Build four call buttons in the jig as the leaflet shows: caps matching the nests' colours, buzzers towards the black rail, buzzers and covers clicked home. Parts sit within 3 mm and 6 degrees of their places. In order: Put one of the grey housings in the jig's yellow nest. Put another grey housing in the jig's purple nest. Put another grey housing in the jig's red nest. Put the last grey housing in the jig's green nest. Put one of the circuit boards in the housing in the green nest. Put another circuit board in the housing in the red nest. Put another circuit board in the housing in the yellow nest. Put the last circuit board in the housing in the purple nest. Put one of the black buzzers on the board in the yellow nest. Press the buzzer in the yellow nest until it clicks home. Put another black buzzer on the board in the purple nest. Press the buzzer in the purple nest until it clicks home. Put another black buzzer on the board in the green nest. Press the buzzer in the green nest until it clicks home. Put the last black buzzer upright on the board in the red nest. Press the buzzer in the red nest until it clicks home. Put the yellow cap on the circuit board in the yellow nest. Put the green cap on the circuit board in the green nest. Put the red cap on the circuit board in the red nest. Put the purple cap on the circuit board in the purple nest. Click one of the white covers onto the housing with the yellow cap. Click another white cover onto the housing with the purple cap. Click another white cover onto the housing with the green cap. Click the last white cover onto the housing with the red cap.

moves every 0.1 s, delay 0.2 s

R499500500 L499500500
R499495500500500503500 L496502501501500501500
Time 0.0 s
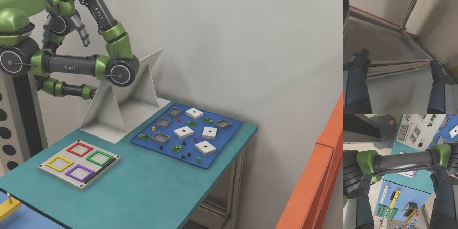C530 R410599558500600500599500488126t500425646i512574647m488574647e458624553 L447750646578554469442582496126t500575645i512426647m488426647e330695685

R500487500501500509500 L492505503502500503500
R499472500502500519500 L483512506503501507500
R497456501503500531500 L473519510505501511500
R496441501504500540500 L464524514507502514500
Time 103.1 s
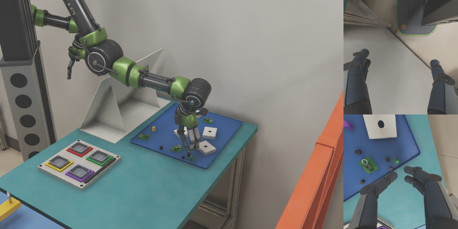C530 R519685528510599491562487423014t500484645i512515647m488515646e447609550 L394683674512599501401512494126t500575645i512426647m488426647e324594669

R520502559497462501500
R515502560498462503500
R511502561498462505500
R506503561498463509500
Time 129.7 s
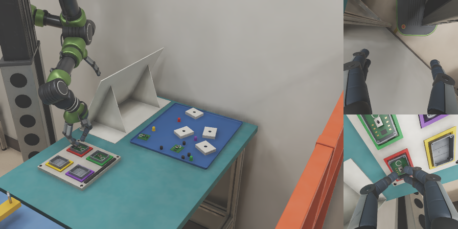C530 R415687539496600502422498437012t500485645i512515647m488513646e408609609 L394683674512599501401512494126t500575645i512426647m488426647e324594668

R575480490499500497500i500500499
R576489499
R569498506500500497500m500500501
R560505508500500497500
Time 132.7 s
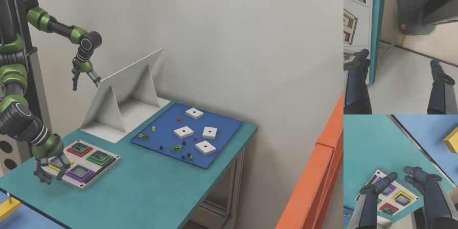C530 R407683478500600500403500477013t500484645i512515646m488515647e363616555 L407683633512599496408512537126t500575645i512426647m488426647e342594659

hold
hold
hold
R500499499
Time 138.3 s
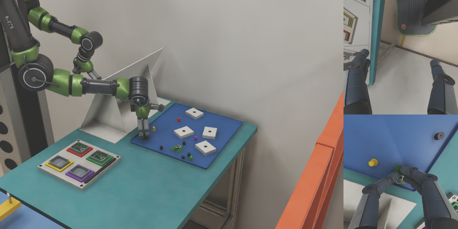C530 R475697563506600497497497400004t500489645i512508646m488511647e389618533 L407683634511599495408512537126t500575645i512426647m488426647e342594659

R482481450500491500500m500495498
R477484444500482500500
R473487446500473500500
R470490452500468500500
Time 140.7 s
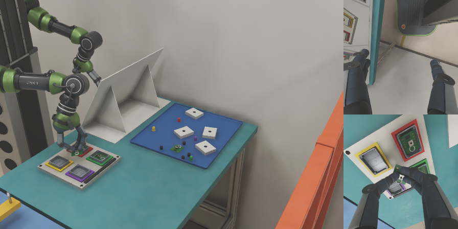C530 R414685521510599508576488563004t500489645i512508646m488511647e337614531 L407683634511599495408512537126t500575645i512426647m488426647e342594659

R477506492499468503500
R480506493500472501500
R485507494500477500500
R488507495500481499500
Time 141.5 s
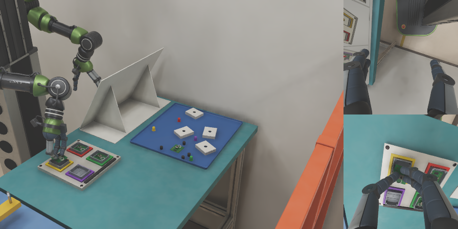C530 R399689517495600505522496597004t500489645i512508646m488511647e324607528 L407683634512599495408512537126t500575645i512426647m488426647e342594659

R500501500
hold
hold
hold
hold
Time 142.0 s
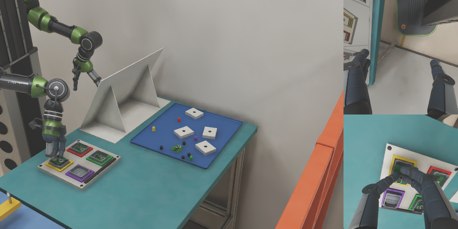C530 R399691517495600505519496598004t500489645i512508646m488511647e324607528 L407683634512599495408512537126t500575645i512426647m488426647e342594659

hold
hold
R501500501
hold
hold
R501500500
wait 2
R500501501500496499500
R499502501499493498500
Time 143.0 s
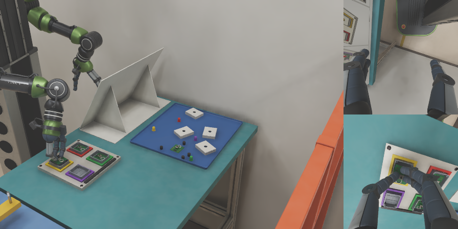C530 R399691517495600505519496598004t500489645i512508646m488511647e324607528 L407683634512599495408512537126t500575645i512426647m488426647e342594659

R498504501499493498500
R499506500
R500507500
R501507500
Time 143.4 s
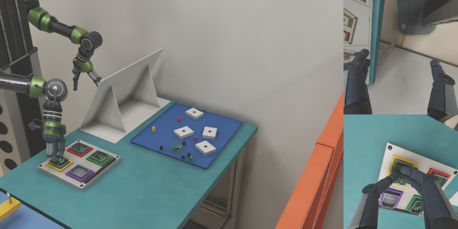C530 R398691517496600504513497599004t500489645i512508646m488511647e323606526 L407683634512599495408512537126t500575645i512426647m488426647e342594659

hold
hold
hold
hold
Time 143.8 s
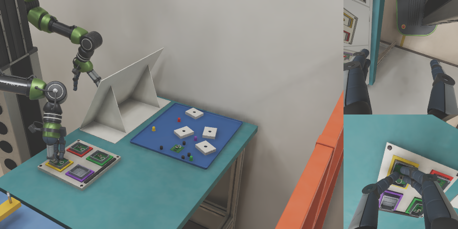C530 R399694517496600504512497599004t500489645i512508646m488511647e323606526 L407683634512599495408512537126t500575645i512426647m488426647e342594659

Rt500501500m500497499
R500499500t500500501m500499500
R500497500t500498500i500502500m500502500
R501494500t500497499i500503500m500503500
R502487501t500497499i500504500m500503500
R506480502500498500500t500498500i500504500
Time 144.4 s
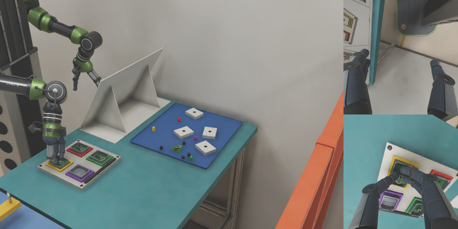C530 R399693517496600504512497599005t500488646i512508646m488512647e323606526 L407683634512599495408512537126t500575645i512426647m488426647e342594659

R519473505500493500500i500504501
R534469508500487500500
R551471511500480500500
R561475514500476501500i500501500
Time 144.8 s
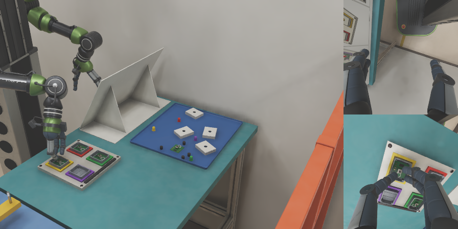C530 R400688518496600504510497599012t500485645i512512646m488515647e322606525 L407683634512599495408512537126t500575645i512426647m488426647e342594659

R567481516500474501500i500501500
R570485517500473501500t500499500
R570489517500473500500
R570492516500472500500
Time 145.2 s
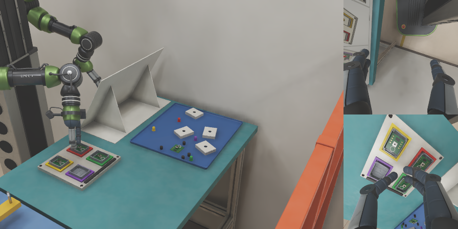C530 R418679522495600503485497599013t500485645i512514646m488515647e334612524 L407683634512599495408512536126t500575645i512426647m488426647e342594659

R570495517500472500500
R570497517500472500500
R570499517500472499500
R570501516500473499500
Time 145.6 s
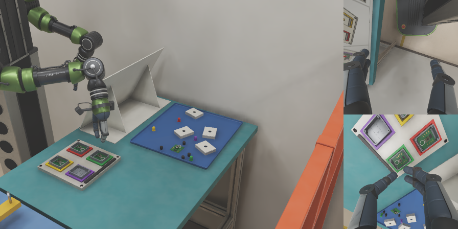C530 R442676527493600501455496589014t500484645i512514646m488515647e353618527 L407683634511599495408512537126t500575645i512426647m488426647e342594659

R570503516500473499500
R570505516500473500500
R569508517500472499500
R568511516500473499500
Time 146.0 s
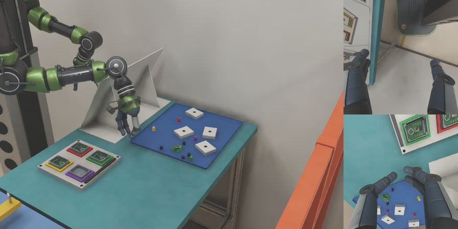C530 R465676532493600498429496571014t500484645i512514646m488515647e371620530 L407683634511599495408512537126t500575645i512426647m488426647e342594659

R564515515501474499500
R558517514501477499500
R549520512501480499500
R541521510500484499500
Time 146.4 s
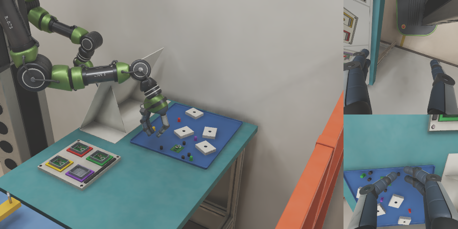C530 R488680537494600496411496545014t500484645i512514646m488515647e391618533 L407683634511599495408512537126t500575645i512426647m488426647e342594659

R530523507500488499500
R521522505500491499500
R511520503
R505515502501497499500
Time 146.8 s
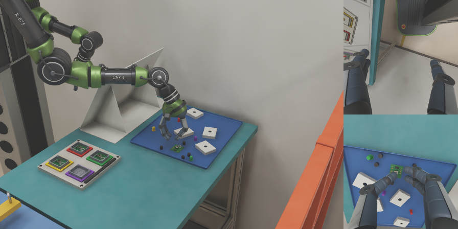C530 R503687541495600495404496526014t500484645i512514646m488515647e406613535 L407683634511599495408512537126t500575645i512426647m488426647e342594659

R501509500
hold
hold
hold
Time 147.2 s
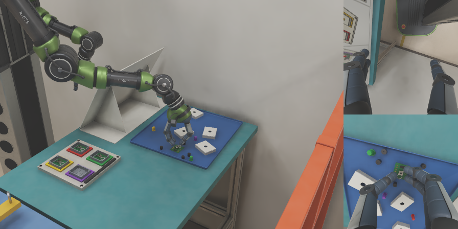C530 R507692542495600495402496521014t500484645i512514646m488515647e410611536 L407683634511599495408512537126t500575645i512426647m488426647e342594659

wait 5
R498499500
hold
hold
hold
R498508500
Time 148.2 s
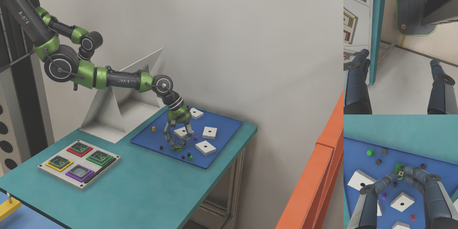C530 R506693541496600495402497521014t500484645i512514646m488515647e410611536 L407683634511599495408512536126t500575645i512426647m488426647e342594659

R497516500
R497518500
R498514500
hold
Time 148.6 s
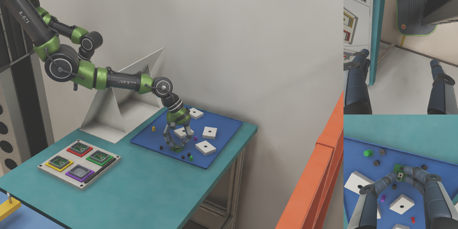C530 R506696542495600495402497521014t500484645i512514646m488515647e411611536 L407683634511599495408512536126t500575645i512426647m488426647e342594659

R499503500
hold
Rm500500499
hold
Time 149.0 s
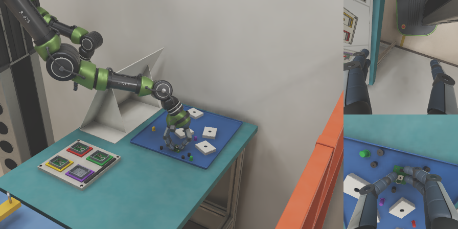C530 R506698542496600495402497521013t500484645i512514646m488515647e412610536 L407683634511599495408512537126t500575645i512426647m488426647e342594659

hold
Rt500504500i500495500m500496500
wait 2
Rt500499500i500500499m500500499
Rt500501499i500500499m500499499
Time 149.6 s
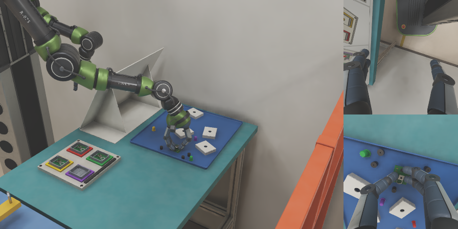C530 R506698542496600495402497521008t500487645i512512647m488513646e412610536 L407683634511599495408512536126t500575645i512426647m488426647e342594659

hold
Rt500502500i500498500m500498500
hold
R498499500
R498496500
R497491499
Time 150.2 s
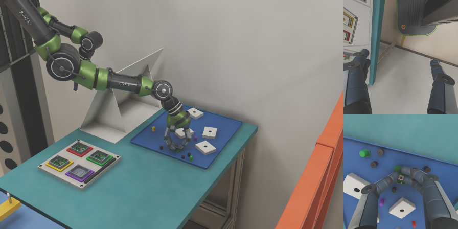C530 R506698542496600495402497521006t500488645i512509646m488512646e412610536 L407683634511599495408512536126t500575645i512426647m488426647e342594659

R497483498500501500500m500497499
R490477495500505500500
R480472491499510500500
R467472485499517500500t500502499
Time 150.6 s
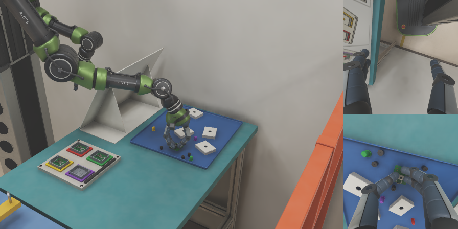C530 R505695541496600495402497522005t500488645i512509646m488512646e410611536 L407683634511599495408512537126t500575645i512426647m488426647e342594659

R456475480500522500500
R448480476500526500500
R445484474500528501500
R444488474500529501500
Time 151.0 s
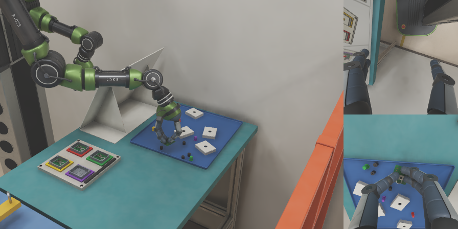C530 R495686537495600496408497540005t500488645i512508646m488512646e399615534 L407683634511599495408512537126t500575645i512426647m488426647e342594659

R444491474500530501500t500501500
R443494474500530501500
R443495474499530501500
R443497474499529501500
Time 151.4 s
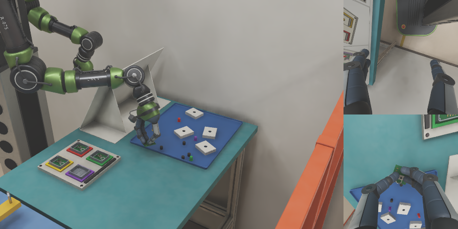C530 R477682529494600499426496567005t500488645i512508646m488512646e383619532 L407683634511599495408512536126t500575645i512426647m488426647e342594659

R443499473499529501500
R443500473500529500500
R443502474500530500500
R444503474500529501500
